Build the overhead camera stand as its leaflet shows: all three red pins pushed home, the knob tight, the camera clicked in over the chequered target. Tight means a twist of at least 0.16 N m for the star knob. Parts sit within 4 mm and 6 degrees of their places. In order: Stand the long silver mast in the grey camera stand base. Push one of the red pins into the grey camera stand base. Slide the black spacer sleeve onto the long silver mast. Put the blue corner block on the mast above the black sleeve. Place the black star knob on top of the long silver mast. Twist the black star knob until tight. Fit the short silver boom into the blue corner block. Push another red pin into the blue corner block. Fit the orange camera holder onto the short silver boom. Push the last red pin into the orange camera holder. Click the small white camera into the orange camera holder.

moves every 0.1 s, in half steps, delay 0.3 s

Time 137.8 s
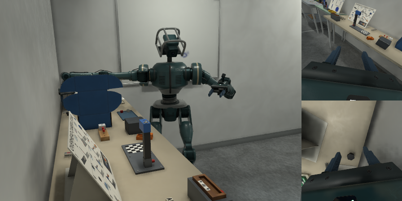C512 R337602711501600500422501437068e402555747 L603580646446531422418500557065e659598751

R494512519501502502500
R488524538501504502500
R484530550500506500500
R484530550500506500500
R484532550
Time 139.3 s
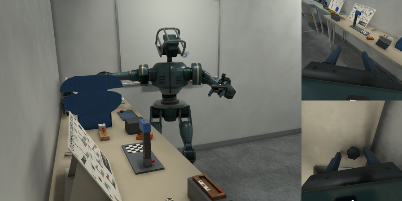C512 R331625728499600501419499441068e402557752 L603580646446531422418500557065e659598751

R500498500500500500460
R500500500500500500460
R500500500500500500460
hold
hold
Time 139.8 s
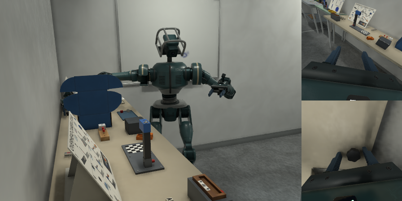C512 R331626728499600501419499442059e402558751 L603580646446531422418500557065e659598751

hold
hold
hold
R502496499
R509478495
R518456491
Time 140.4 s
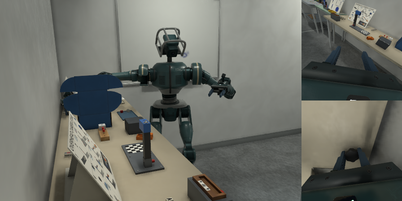C512 R331626728499600501419499442036e402558751 L603580646446531422418500557065e659598751

R527440486
R531432485
R522416490
R508404497
R500418500
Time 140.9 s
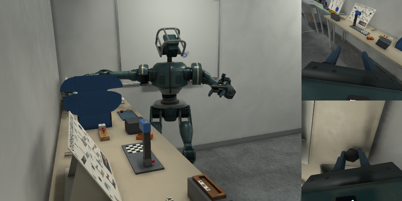C512 R335616726499600501419499441036e402554759 L603580646446531422418500557065e659598751

R500444500
R500472500500500500500
hold
hold
hold
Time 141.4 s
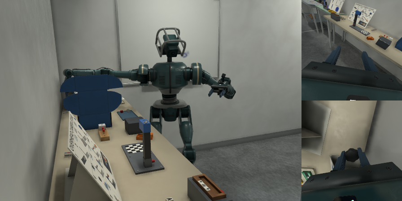C512 R337597725499600500419499442036e402551762 L603580646446531422418500557065e659598751

hold
hold
R501502497
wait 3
R500498500 L500498500
R500490500e499498498 L500490500e499494498
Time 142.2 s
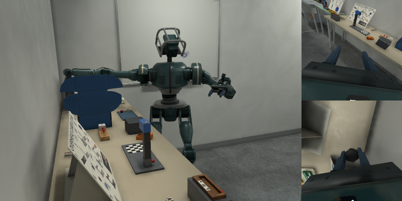C512 R337597725499600501419499442036e402551762 L603580646446531422418500557065e659598751

R500478500e499486498 L500480500e499482498
R500468500e499470498 L500470500e498470501
R500460500e500460500 L500460500e500460500
R500452500e499456498 L500452500e501454497
R500446500e499456496 L500446500e503452497
R500448500e499456498 L500448500e503452497
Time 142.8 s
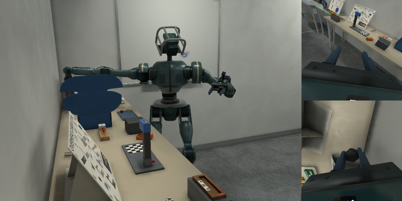C512 R337592725499600501419499442036e402548762 L603576646446531422418500557065e659594751

R500456500e499456498 L500456500e502456499
R500462500e500458500 L500462500e499460503
R500458500e500458500 L500458500e500458500
R500458500e500458500 L500458500e500458500
R501458502e500458500 L500458500e500460500
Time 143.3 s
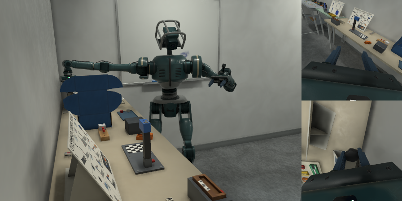C512 R337579725499600501419499441036e402536761 L603562646446531422418500557065e659582750

R500460500e500458500 L500462500e498462501
R500460500e499460498 L500460500e500460500
R500460500e499460498 L500462500e500460500
R500460500e500460500 L500460500e500460500
R500460500e500460500 L500460500e500460500
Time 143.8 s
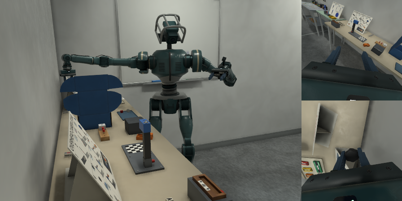C512 R337568725499600500419499441036e402525762 L603551646446531422418500557065e659571750

R500460500e500462500 L500460500e500460500
R500462500e500460500 L500462500e498462501
R500460500e500460500 L500460500e498460501
R500458500e500458500 L500458500e500458500
R500460500e500458500 L500460500e500458500
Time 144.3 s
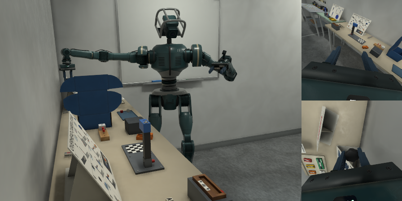C512 R337557725499600501419499442036e402514761 L603541646446531422418500557065e659560750

R500466500e500458500 L500466500e499462503
R500474500e501460502 L500474500e496466506
R500484500e501474502 L500484500e496478506
hold
R500498500
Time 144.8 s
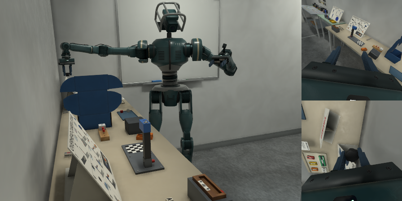C512 R337547725499600500419499441036e402503762 L603530646446531422418500557065e659549751

L500498500
hold
hold
B502501499
B508505493
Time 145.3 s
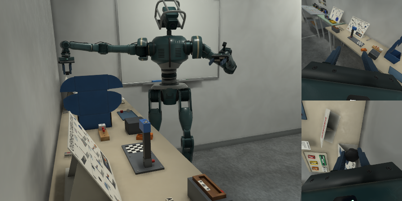C512 R337545725499600501419499442036e402500762 L603528646446531422418500557065e658546751

B519512483
B531520473
B540526466
B546529461
B549530458
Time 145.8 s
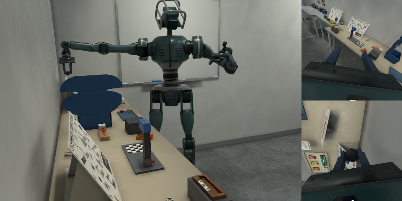C512 R338545727499600500418499443036e404500761 L602528642445531423419501558065e660546745

B548529458
B544527462
B536523469
B526517477
B514509487
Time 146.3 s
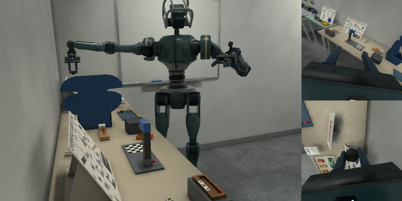C512 R349544730499600501410499456036e419500755 L597528607434531432428500570065e670546702

B506504494
B506505493
B514512486
B523520478
B530526471
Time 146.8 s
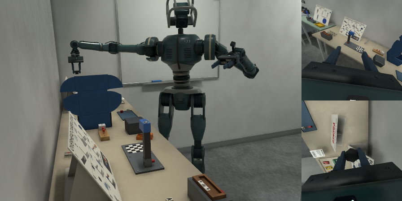C512 R354544731499600501407499463036e426500751 L593528590429531437434500575065e672546679

B535529466
B538532463
B539532463
B538531464
B534528467
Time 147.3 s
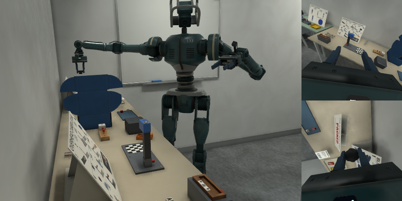C512 R362544734499600501404499471036e435500747 L588528573424531443440500580065e674546654

B528524472
B521518479
B514512486
B506505494
B503504496
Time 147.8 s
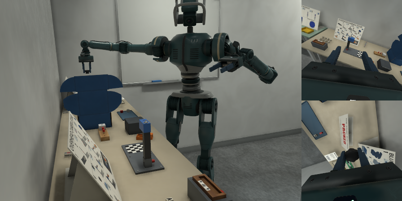C512 R374544735499600501402499482036e449500740 L579528548418531453450500587065e674546617

B505508493
B510515487
B515522481
B519527476
B522530473
